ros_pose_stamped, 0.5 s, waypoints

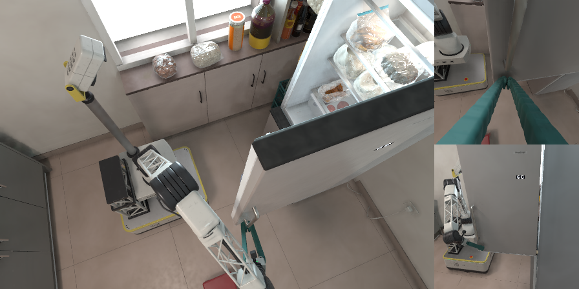R 454 -554 824, 21 60 -77, 95 -30 3, 0. Camera 269 -629 2206, 14 38 -92, 94 -35 -1
pose: {position: {x: 0.4544, y: -0.5542, z: 0.8242}, orientation: {x: -0.756, y: -0.559, z: -0.282, w: 0.191}}
gripper: {position: 0.0000}

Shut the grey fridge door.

pose: {position: {x: 0.4526, y: -0.4203, z: 0.8251}, orientation: {x: -0.749, y: -0.572, z: -0.266, w: 0.204}}
gripper: {position: 0.0002}
